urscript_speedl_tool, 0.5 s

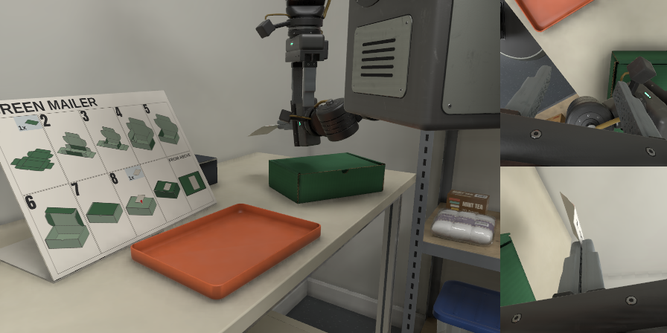R 85 134 1024, -49 16 86, -10 -99 13, 0. L 105 55 806, 0 100 0, -16 0 99, 70. Base. Camera 308, 0 23 97, 100 1 0

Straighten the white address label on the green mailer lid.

speedl(in_tool([0.004, 0.001, 0.000, 0.00, 0.00, 0.00]), a=5) # right
rq_move(255) # right
speedl(in_tool([0.001, -0.001, 0.000, 0.00, 0.00, 0.00]), a=5) # left
rq_move(92) # left
set_base([-0.039, 0.002, -0.172])
